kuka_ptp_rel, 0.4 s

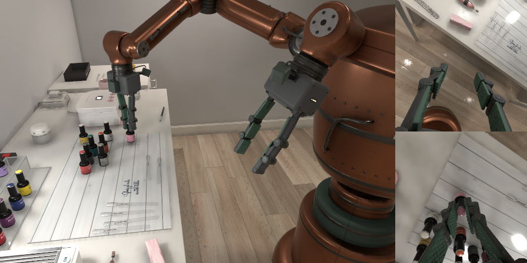R joints 36 114 -49 99 111 -67 0, 444 -691 77, 0 0 -100, 0 100 0, 16. L joints 99 27 -65 115 71 -85 82, 548 -178 208, 34 -31 -89, -45 -88 13, 55. Torso joints 258. Camera 1014 41 532, -70 -54 -48, -61 79 0

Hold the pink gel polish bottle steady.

R: PTP_REL {A1 1.25, A2 -2.12, A3 2.02, A4 1.40, A5 -2.52, A6 -2.39, A7 1.53}
R: GRIP(0.1)
L: PTP_REL {A1 -1.67, A2 -1.61, A3 -2.45, A4 0.60, A5 -6.50, A6 3.50, A7 -1.41}
